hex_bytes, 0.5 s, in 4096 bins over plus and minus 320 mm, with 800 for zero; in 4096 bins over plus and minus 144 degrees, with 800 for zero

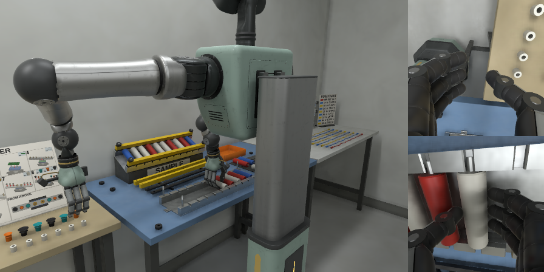R 70 537 1266, 15 98 14, -71 21 -67, 30, tips 0 -26 145, 23 22 146, 0 22 146, -23 22 147. L -424 450 844, 5 100 -4, -69 6 72, 24, tips 0 22 145, 23 -20 147, 0 -20 147, -23 -20 147. Base. Camera 579, 0 23 97, 100 0 0

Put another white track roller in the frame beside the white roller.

8065FA69F7CB804808BE98007FB80180080D80180080C80080080E800800800800800800800CE3800800800800800800800800800800800800800800800
